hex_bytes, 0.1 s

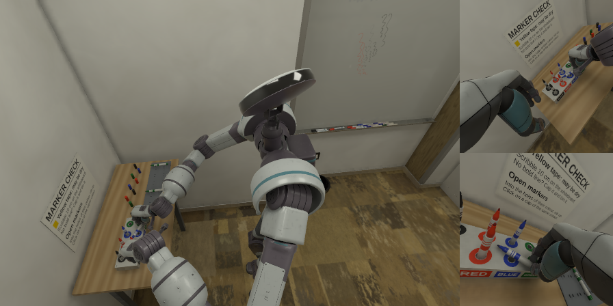R -542 1188 723, -22 97 9, -91 -24 34, 2, tips 22 46 152, 33 69 154, 9 69 154. L -417 1011 439, 0 100 0, 96 0 -28, 40, tips 21 -28 153, 34 -88 154, 9 -88 154. Base. Camera 2056, -3 69 72, 100 5 0

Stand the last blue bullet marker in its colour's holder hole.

800800800800800800FFF7FB7F980C800800800800800800800800800800800800AA1800800800800800800800800800800800800
